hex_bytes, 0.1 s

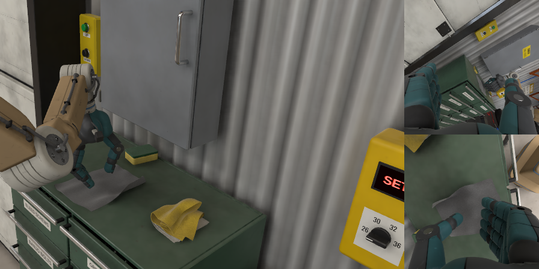R -242 564 987, 15 99 6, -86 16 -49, 42, tips 0 -35 180, 43 33 183, 14 33 183, -14 33 183, -43 33 183. L -847 534 1085, 89 3 46, 25 -87 -43, 156, tips 0 96 180, 43 -93 184, 14 -93 184, -14 -93 184, -43 -93 184. Camera 634, 4 40 92, 100 -9 0

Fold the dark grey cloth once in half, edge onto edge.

8138617D17B17EB74DC388008128018008008008007F28048007F28048007F2804800800800800800800000800800800800800800800800800800800800800800800
